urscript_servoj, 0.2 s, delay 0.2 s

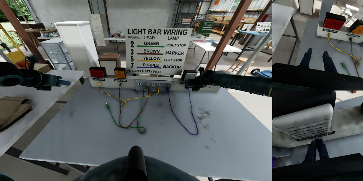R joints 97 53 -117 80 -111 37 47, 648 -378 61, 64 -4 -77, -7 -100 -1, 12. L joints -16 121 -1 114 77 -19 -136, 522 387 185, 73 -10 -67, -14 -99 0, 34. Torso joints 385. Base. Head 0 40. Camera 115 0 473, 77 0 -64, 0 -100 0
servoj([1.6862, 0.9277, -2.0423, 1.3899, -1.9384, 0.6449, 0.8151]) # right
rq_move(228) # right
servoj([-0.2825, 2.1138, -0.0131, 1.9857, 1.3433, -0.3265, -2.3747]) # left
rq_move(177) # left
set_torso([0.385])
set_base([0.000, 0.000, 0.0000])
set_head([-0.0009, 0.6967])

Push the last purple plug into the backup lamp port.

servoj([1.6869, 0.9318, -2.0409, 1.3960, -1.9514, 0.6412, 0.8253]) # right
rq_move(196) # right
servoj([-0.2829, 2.1136, -0.0130, 1.9856, 1.3424, -0.3264, -2.3742]) # left
set_base([0.000, 0.000, -0.0004])
